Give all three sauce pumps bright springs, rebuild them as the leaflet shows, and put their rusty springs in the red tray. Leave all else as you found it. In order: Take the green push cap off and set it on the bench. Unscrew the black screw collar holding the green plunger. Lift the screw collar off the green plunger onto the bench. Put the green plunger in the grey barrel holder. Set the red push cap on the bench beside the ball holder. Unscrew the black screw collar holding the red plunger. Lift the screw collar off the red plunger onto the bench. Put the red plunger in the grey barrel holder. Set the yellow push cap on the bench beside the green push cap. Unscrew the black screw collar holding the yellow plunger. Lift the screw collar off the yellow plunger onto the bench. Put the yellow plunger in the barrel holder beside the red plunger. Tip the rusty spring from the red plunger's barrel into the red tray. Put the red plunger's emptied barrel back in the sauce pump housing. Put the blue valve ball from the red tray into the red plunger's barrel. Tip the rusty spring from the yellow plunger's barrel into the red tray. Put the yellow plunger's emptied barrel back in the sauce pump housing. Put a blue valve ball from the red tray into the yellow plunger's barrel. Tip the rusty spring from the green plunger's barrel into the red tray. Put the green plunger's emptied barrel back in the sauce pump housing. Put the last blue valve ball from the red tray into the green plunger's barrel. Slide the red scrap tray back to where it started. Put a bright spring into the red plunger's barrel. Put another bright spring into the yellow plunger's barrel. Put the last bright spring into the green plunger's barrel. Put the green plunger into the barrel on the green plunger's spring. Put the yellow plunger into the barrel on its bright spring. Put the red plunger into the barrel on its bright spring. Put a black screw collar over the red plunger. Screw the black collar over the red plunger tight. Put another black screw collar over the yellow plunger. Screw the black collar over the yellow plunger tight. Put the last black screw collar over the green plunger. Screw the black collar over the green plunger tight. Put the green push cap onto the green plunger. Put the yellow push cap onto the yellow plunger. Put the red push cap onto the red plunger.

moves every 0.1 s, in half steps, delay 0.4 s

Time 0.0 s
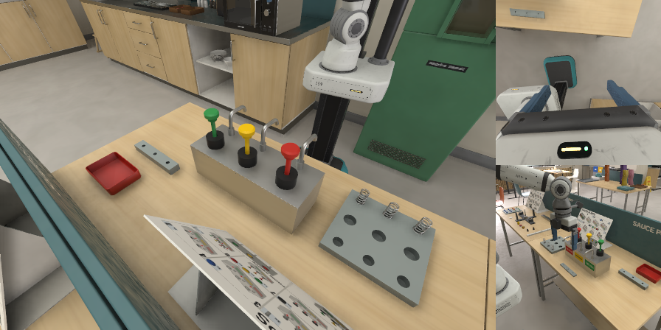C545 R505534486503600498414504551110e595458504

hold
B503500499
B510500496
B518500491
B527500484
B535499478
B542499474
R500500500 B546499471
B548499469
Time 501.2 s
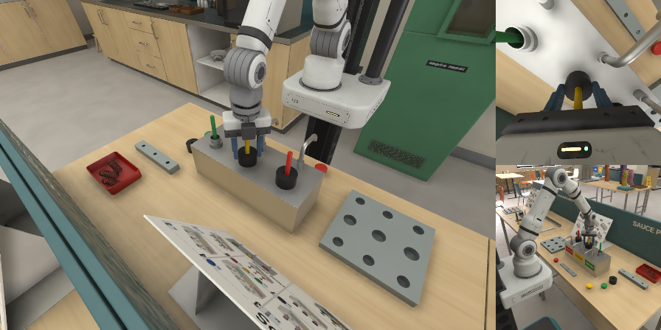C545 R500604363496600500600504493052e536477415

hold
R500502500500500500515
R500502500500500500512
hold
hold
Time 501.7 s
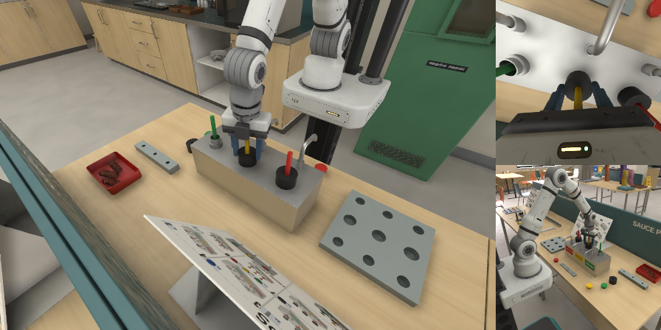C545 R500604363496600501595504470052e536477415

R501498502500496500500
R500498500500484500500
R500500500500464500500
R500500500500434500500
R501500502500408500500
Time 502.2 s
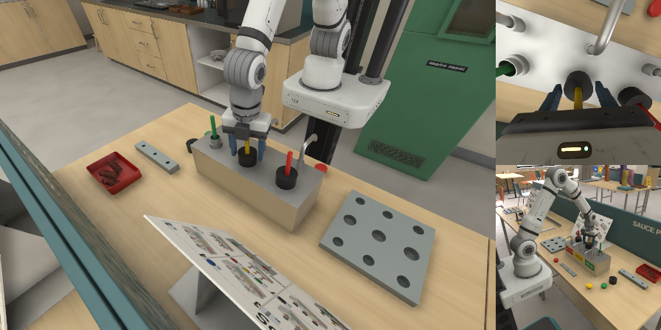C545 R500604363496600501595504470064e536477415

R501498502500396500500
R501498502500392500500
R500500500500392500500
R500500500500394500500
R500500500500394500500
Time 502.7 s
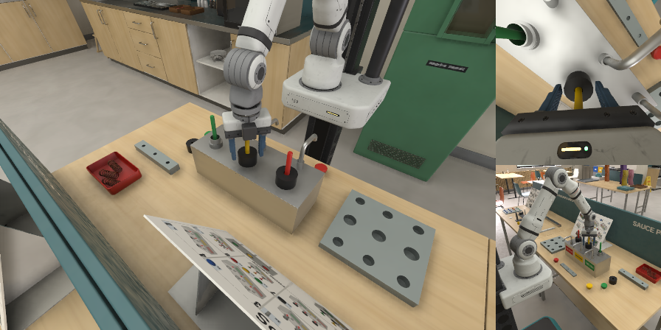C545 R500604364496600499593504535064e536477415

R500500500500392500500
R500500500500392500500
R500500500500394500500
R500498500500394500500
R500498500500392500500
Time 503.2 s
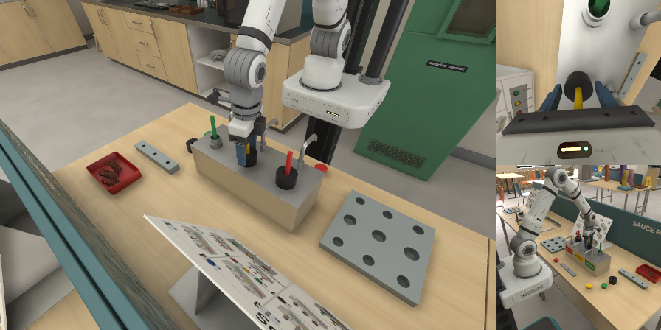C545 R499604363499600496520504598064e536477415

R500500500500392500500
R500500500500392500500
R500500500500394500500
R500500500500394500500
R500500500500392500500
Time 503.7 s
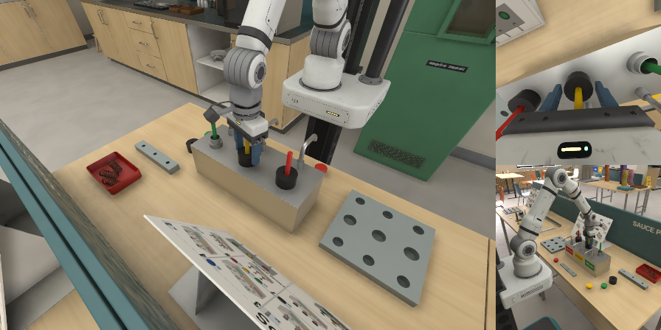C545 R499604363502600497435504576064e536477415

R500500500500392500500
R501500502500394500500
R501500502500398500500
R500500500500422500500
R500500500500450500500
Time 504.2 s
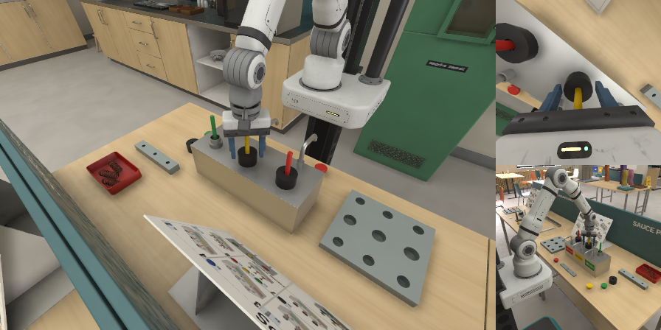C545 R499604362504600501403504476064e536477415

R500500500500474500500
hold
hold
R500498500500502500460
R502498499500502500460
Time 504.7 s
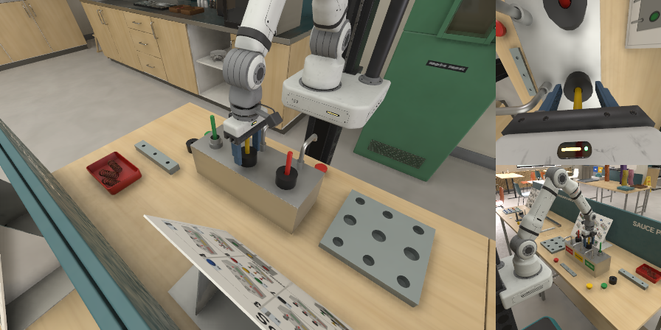C545 R500604362503600503436505424064e536478415

R500500500498500501460
R500500500498500501460
R500500500500502500490
R500502500500516500490
R500502500500536500490
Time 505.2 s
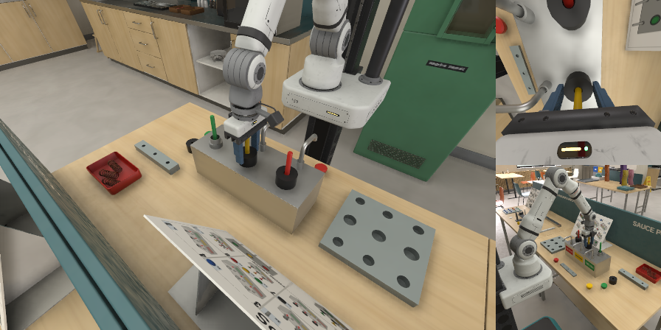C545 R500604362503600503436505424054e536478415

R500502500500564500500
R500502500500588500500
R500502500500600500500
R500502500500602500500
R500502500500602500500
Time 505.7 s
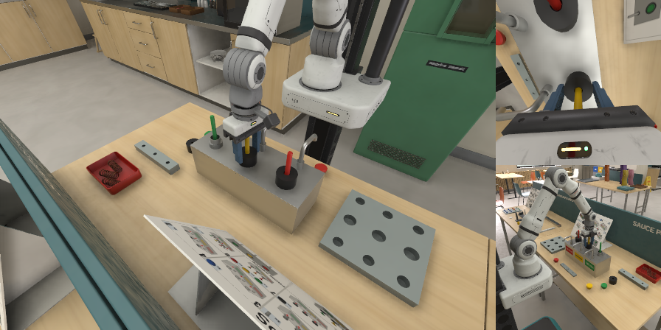C545 R500604362504600502418504443053e536477415

R501502502502602499500
R501500502502602499500
R500500500502600499500
R500500500502600499500
R500500500500602500500
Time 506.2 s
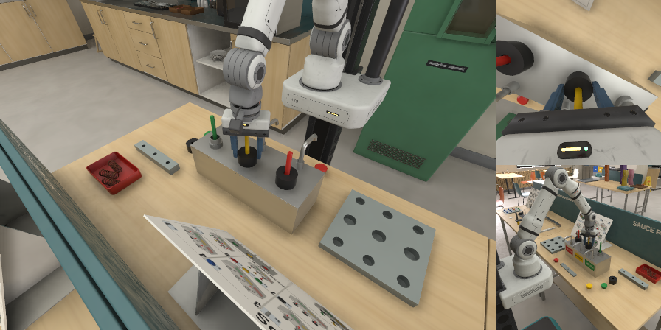C545 R499604362504600498403504525053e536477415

R500500500500602500500
R500500500502602499500
R500500500502602499500
R501500502502600499500
R500500500503600501500
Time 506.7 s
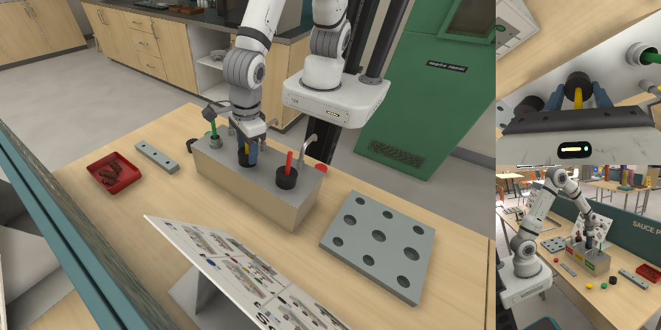C545 R499604363501600496473504596053e536477415

R500500500502602499500
R500500500502602499500
R502500499502598499500
R502500499502576499500
R500500500502550499500
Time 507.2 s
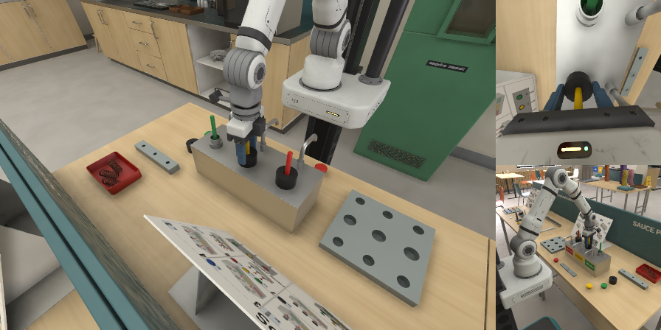C545 R499604364498600497562504578053e536477415

R502502499502536499500
R502502499502530499500
R500502500499526498500
R500500500499522498500
R500500500499518498500
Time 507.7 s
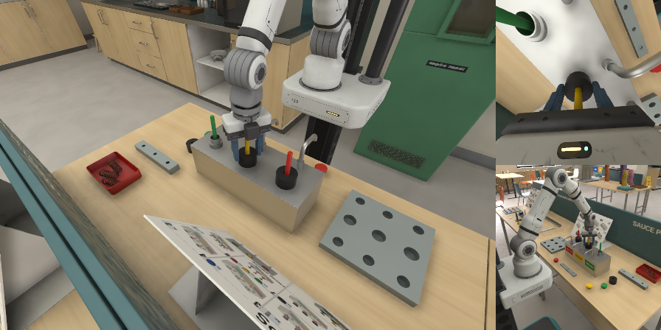C545 R500604364496600499596504527053e536477415

R499500498502516499500
R499500498502514499500
R501500497499512498500
hold
hold
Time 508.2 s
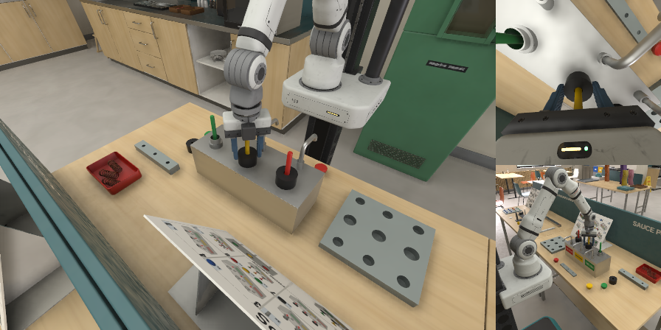C545 R500604364496600500599504510053e536477415

R499500498500508500500
R499500498500512500500
R499500498500514500500
R498500501500514500500
hold
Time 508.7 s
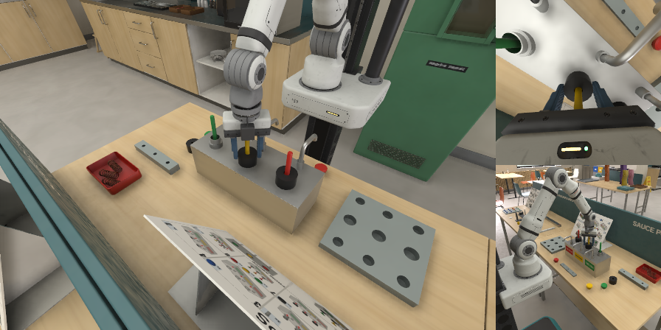C545 R500604363496600500600504504053e536478415

hold
R498500501500502500516
hold
hold
hold
